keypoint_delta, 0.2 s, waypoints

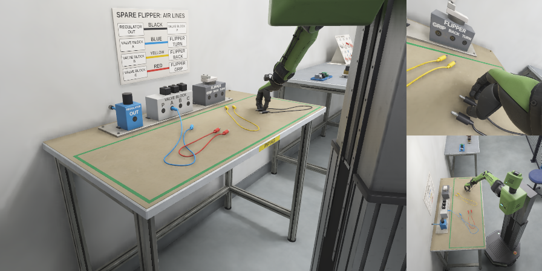R 278 378 1302, -10 100 -2, -30 -1 95, 23, tips 15 28 125, 24 66 125, 7 66 125, -10 40 66. Base. Camera 1245, 0 37 93, 100 1 0

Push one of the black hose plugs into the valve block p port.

R500504500499501505501500496t500500500i500500500m500500501r500500500 B500500500
